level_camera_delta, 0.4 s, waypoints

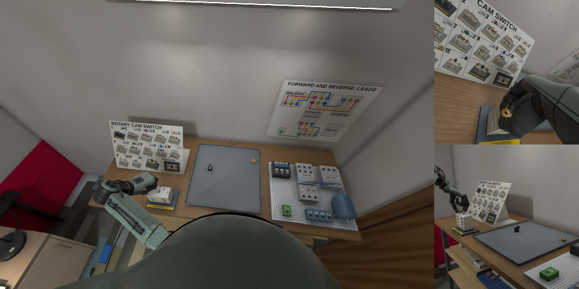R -346 842 367, 0 100 0, 56 0 83, 17, tips 19 38 148, 31 73 150, 8 74 150, -14 51 68. Base. Camera 952, 0 79 61, 100 0 0

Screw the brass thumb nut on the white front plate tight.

R499500500500521500485t503513496i499494498m500493497r500500500 B500500500
